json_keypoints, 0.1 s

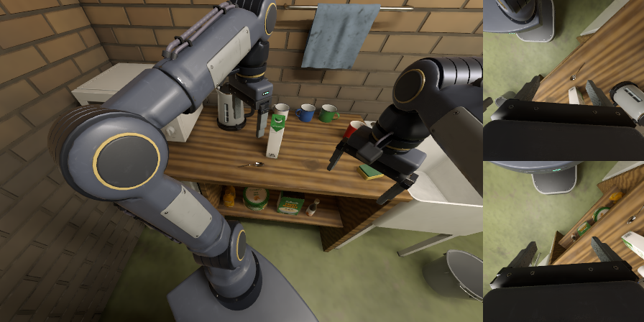R 372 76 292, 2 0 -100, -2 100 0, 110. L 277 356 341, 0 0 -100, 5 100 0, 93. Camera 20 62 617, 42 52 -74, 78 -62 0
{"right": {"points": [369.7, 76.4, 411.7, 373.5, 11.2, 291.8, 371.4, 141.2, 291.6]}, "left": {"points": [277.4, 356.2, 461.0, 280.1, 412.4, 340.8, 274.1, 299.5, 341.1]}}

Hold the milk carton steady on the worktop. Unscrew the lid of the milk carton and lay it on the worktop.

{"right": {"points": [366.0, 107.9, 393.0, 387.9, 45.2, 273.8, 375.6, 174.6, 274.3]}, "left": {"points": [307.2, 367.4, 454.3, 317.9, 403.5, 334.2, 295.6, 330.8, 334.4]}}
